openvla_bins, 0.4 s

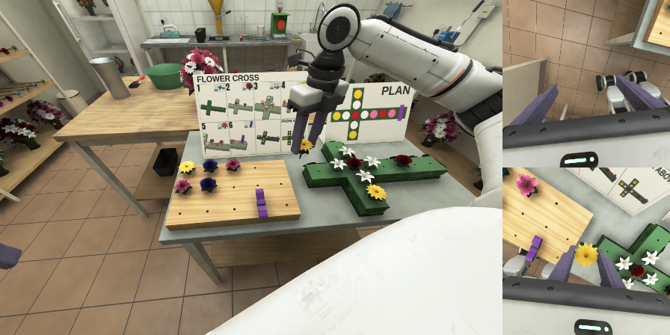R 148 -61 474, 0 69 72, 88 -34 33, 47. L -401 146 210, 0 69 73, 90 -32 30, 128. Base. Head -26 46. Camera 428, 0 -69 -72

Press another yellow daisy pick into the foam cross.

189 92 157 128 128 128 74 128 128 128 128 128 128 255 128 128 128 128 128
